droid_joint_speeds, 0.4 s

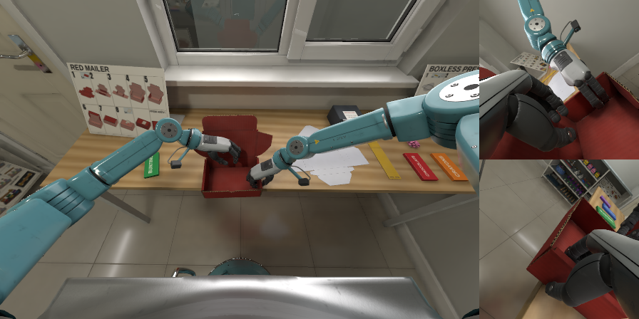R joints 102 26 -136 96 -43 16 114, 434 -75 762, 0 -1 -100, -2 100 -1, 7, tips 15 38 123, 21 60 125, 4 60 124. L joints 53 32 -54 93 93 -54 -50, 484 34 845, 2 -34 -94, -10 93 -34, 20, tips 15 -30 124, 21 -64 125, 4 -64 125. Torso joints 264. Base. Head 0 54. Camera 158 0 1308, 58 0 -81, 0 -100 0

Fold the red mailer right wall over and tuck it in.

[0.00, 0.00, 0.00, 0.00, 0.00, 0.00, 0.00, 0.96, 0.000, 0.000, 0.000, 0.000, 0.000, 0.000, 0.000, 0.000, 0.000, 0.07, -0.53, -0.17, -0.33, -0.27, 0.15, 0.11, 0.93, 0.000, -0.007, 0.000, 0.000, 0.011, 0.000, 0.000, 0.008, 0.000, 0.000, 0.000, 0.000, 0.000, 0.00, 0.00]
